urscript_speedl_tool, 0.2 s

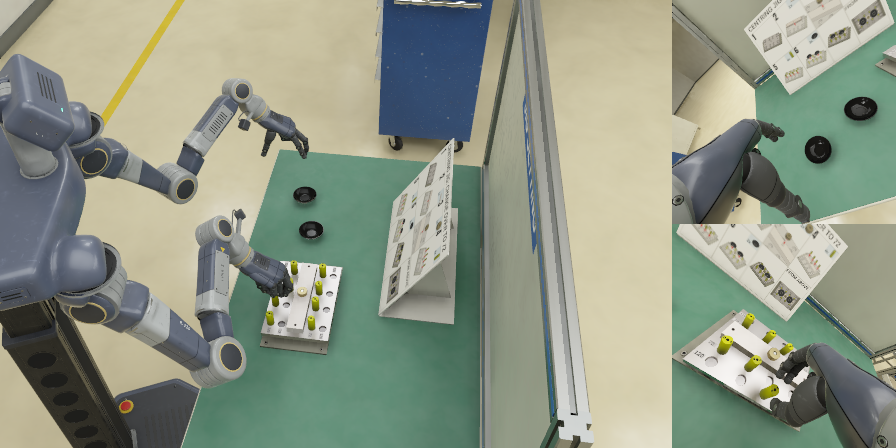R -180 1303 1023, 0 100 0, 99 0 -15, 28, tips 15 25 124, 24 68 125, 6 68 126, -10 41 65, -22 40 58. L -172 1242 1476, 0 100 0, -100 0 3, 96, tips 15 12 123, 23 -106 124, 6 -106 125, -10 -40 66, -21 -39 60. Base. Camera 1394, -1 72 69, 100 2 0

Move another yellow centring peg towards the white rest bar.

speedl(in_tool([-0.002, 0.000, 0.018, 0.00, 0.00, 0.00]), a=5) # right
rq_move(182) # right
set_thumb([0.000, 0.000, 0.000]) # right
set_index([0.000, 0.000, 0.000]) # right
set_middle([0.000, 0.000, 0.000]) # right
set_ring([0.000, 0.000, 0.000]) # right
set_little([0.000, 0.000, 0.000]) # right
speedl(in_tool([-0.002, -0.001, 0.001, 0.00, 0.00, 0.00]), a=5) # left
rq_move(0) # left
set_thumb([0.000, 0.000, 0.000]) # left
set_index([0.000, 0.000, 0.000]) # left
set_middle([0.000, 0.000, 0.000]) # left
set_ring([0.000, 0.000, 0.000]) # left
set_little([0.000, 0.000, 0.000]) # left
set_base([0.000, 0.000, 0.00])
